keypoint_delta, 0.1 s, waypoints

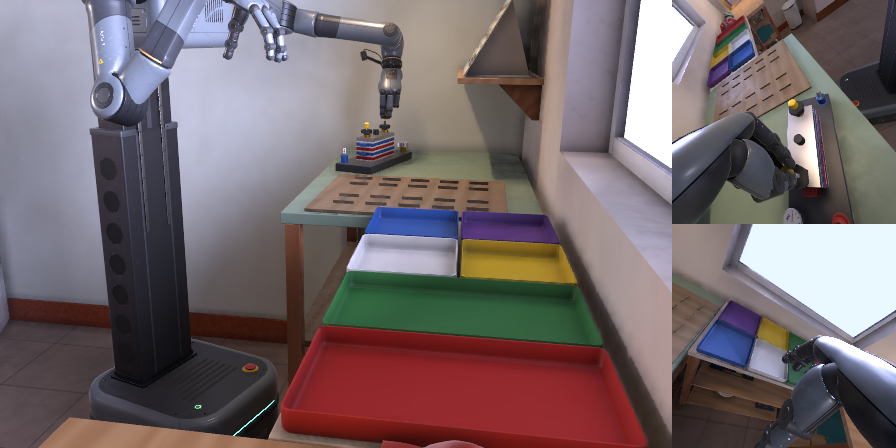R -154 36 1276, 0 100 0, 88 0 -48, 96, tips 17 -13 122, 29 106 123, 6 107 125, -18 107 121. L 153 240 2083, -2 98 21, 2 -21 98, 5, tips 16 -35 124, 24 -54 125, 6 -58 125, -14 -43 57. Base. Camera 1198, 0 28 96, 100 0 0

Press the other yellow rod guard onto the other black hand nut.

R500500500 L498500502500501495500499505t503476491i499513494m500511495r500500501 B500500501
